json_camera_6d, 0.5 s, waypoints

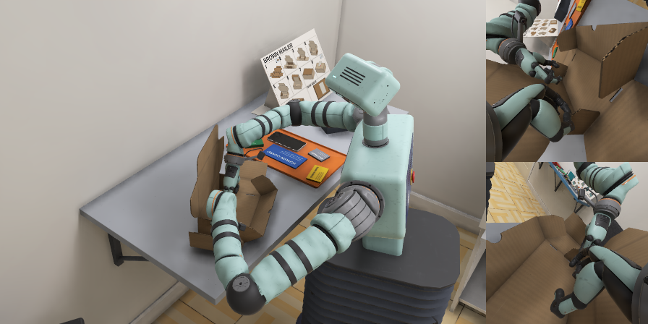R -34 120 1589, 1 82 58, -35 54 -76, 30, tips 12 10 91, 13 69 91, 5 37 62. L -89 182 1516, -34 69 64, -15 63 -76, 0, tips 12 -36 89, 16 -42 91, 6 -38 54. Base. Camera 1098, 0 -81 -59
{"right": {"position": [-0.034, 0.120, 1.589], "rotation": [0.936, 0.198, -0.292, -0.352, 0.543, -0.763], "gripper": 0.030, "thumb": [0.012, 0.010, 0.091], "index": [0.013, 0.069, 0.091], "middle": [0.005, 0.037, 0.062]}, "left": {"position": [-0.089, 0.182, 1.516], "rotation": [0.929, 0.354, 0.105, -0.153, 0.627, -0.764], "gripper": 0.000, "thumb": [0.012, -0.036, 0.089], "index": [0.016, -0.042, 0.091], "middle": [0.006, -0.038, 0.054]}, "base": [0.000, 0.000, 0.000]}

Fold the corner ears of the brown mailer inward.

{"right": {"position": [-0.014, 0.062, 1.584], "rotation": [0.815, 0.114, -0.568, -0.551, 0.458, -0.698], "gripper": 0.030, "thumb": [0.012, 0.010, 0.090], "index": [0.012, 0.069, 0.093], "middle": [0.005, 0.037, 0.062]}, "left": {"position": [-0.091, 0.188, 1.521], "rotation": [0.933, 0.347, 0.096, -0.154, 0.626, -0.765], "gripper": 0.000, "thumb": [0.017, -0.050, 0.081], "index": [0.020, -0.029, 0.082], "middle": [0.005, -0.038, 0.053]}, "base": [0.000, 0.000, 0.001]}
